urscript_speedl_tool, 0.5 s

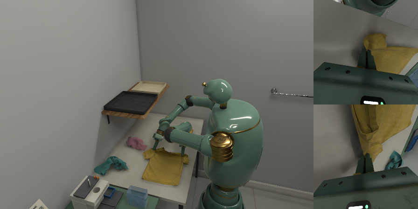R -52 972 1226, -41 80 -43, -19 -54 -82, 3. L 163 970 1155, -10 97 -24, -29 -26 -92, 3. Base. Camera 1010, -1 43 90, 100 3 0

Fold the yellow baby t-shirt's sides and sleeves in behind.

speedl(in_tool([0.005, -0.036, 0.006, -0.06, 0.00, 0.02]), a=5) # right
rq_move(246) # right
speedl(in_tool([0.002, -0.031, 0.017, -0.03, -0.01, 0.00]), a=5) # left
rq_move(255) # left
set_base([0.000, 0.000, 0.000])
